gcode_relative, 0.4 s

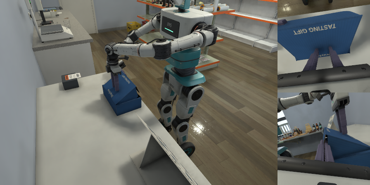R 446 -75 914, -8 100 -1, 91 7 -40, 2. L 548 48 915, 1 0 -100, -7 100 0, 40. Base. Camera 761 954 1522, -31 -75 -58, -92 39 -1

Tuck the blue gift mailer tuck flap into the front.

T1 G91 G1 X-0.7 Y0.3 Z-1.5 A0.3 B-1.3 C0.0 S0.0
T2 G91 G1 X0.0 Y0.0 Z0.0 A0.0 B0.0 C0.0 S40.3
